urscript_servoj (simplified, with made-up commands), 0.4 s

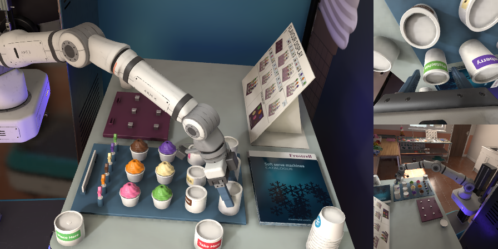R joints 37 64 47 12 47 -26, 736 -472 71, 41 -12 -91, 30 96 1, 74. Torso joints 501. Camera 495 -1275 853, 11 81 -57, 99 -10 6
servoj([0.6505, 1.1100, 0.8132, 0.2090, 0.8161, -0.4614])
rq_move(83)
set_torso([0.501])

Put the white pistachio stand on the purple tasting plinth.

servoj([0.6504, 1.1115, 0.8119, 0.2088, 0.8162, -0.4612])
rq_move(144)
